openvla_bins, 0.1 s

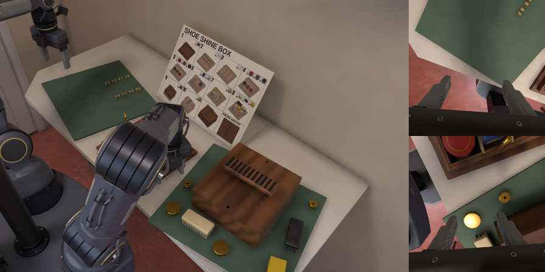R -99 111 1022, -6 70 71, 85 -34 40, 62. L -502 -255 1210, -6 70 71, 89 35 -28, 80. Base. Camera 1825, 5 -70 -71

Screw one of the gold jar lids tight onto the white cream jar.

130 140 127 128 122 121 144 128 128 128 128 128 128 186 128 128 128
